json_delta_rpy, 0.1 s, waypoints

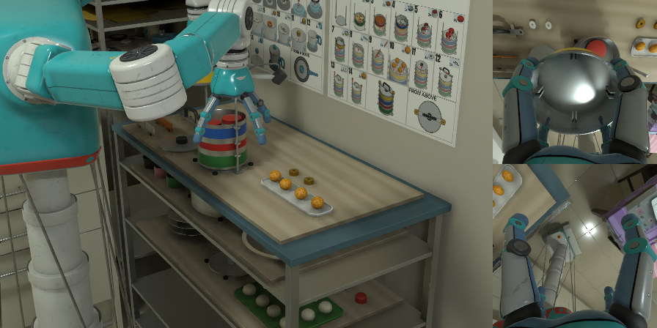R 366 -332 289, 0 0 -100, -92 -40 0, 126, tips 0 -83 117, 83 0 117, 0 83 117, -83 0 117. L 420 204 271, 1 1 -100, 89 -46 0, 126, tips 0 70 123, 71 0 122, 0 -70 123, -68 0 123. Base. Camera 63 -1543 750, 24 89 -39, 96 -27 -2

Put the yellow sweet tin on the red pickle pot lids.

{"right": {"position": {"x": -0.1, "y": -0.2, "z": -0.4}, "rotation": {"roll": 0.5, "pitch": 0.0, "yaw": -0.4}, "thumb": {"thumb_x": 0.0, "thumb_y": -0.7, "thumb_z": -0.9}, "index": {"index_x": 0.1, "index_y": 0.0, "index_z": -0.5}, "middle": {"middle_x": 0.0, "middle_y": -0.1, "middle_z": 0.1}, "ring": {"ring_x": 0.1, "ring_y": 0.0, "ring_z": 0.1}}, "left": {"position": {"x": -23.0, "y": -60.0, "z": 0.0}, "rotation": {"roll": -0.2, "pitch": 0.2, "yaw": -1.5}, "grip": 0.88, "thumb": {"thumb_x": -1.0, "thumb_y": -36.0, "thumb_z": 3.0}, "index": {"index_x": -59.0, "index_y": 4.0, "index_z": -1.0}, "middle": {"middle_x": -2.0, "middle_y": 58.9, "middle_z": -2.0}, "ring": {"ring_x": 64.0, "ring_y": 4.0, "ring_z": -9.0}}}
